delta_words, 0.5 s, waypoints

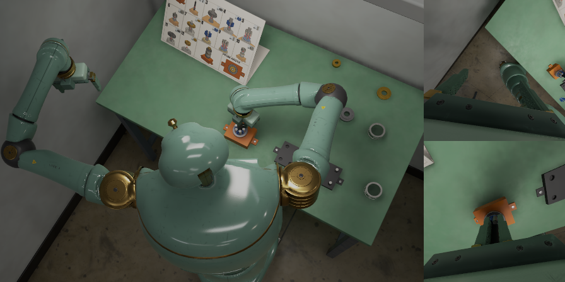R -25 1604 641, 0 100 0, 76 0 -64, 16. L -539 1298 657, 0 100 0, 100 0 0, 110. Base. Camera 2548, -9 94 34, 100 9 0

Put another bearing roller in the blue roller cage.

R right 11 up 12 away 5 L right 0 B500500500
